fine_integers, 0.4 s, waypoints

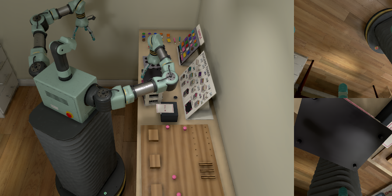R 520 -259 254, -1 0 -100, -80 -60 1, 142, tips 0 -92 140, 80 46 140, -80 46 140. L 560 330 309, 0 0 -100, 0 -100 0, 142, tips 0 82 147, 71 -41 147, -71 -41 147. Base. Camera -634 -809 1391, 60 31 -74, 48 -88 2
51963,-25905,25434,28023,-14064,-125,14210,0,-9217,14034,8048,4620,14001,-7976,4613,14026,56044,32951,30852,31403,11,-29,14210,0,8200,14657,7109,-4104,14653,-7108,-4105,14653,0,0,0

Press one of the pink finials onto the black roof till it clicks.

51576,-26399,25752,28018,-14049,-160,14210,0,-9203,14010,8038,4603,14008,-7982,4630,14010,56060,32880,30858,31412,12,-22,14210,0,8202,14656,7109,-4104,14653,-7109,-4105,14653,-11,-1,0
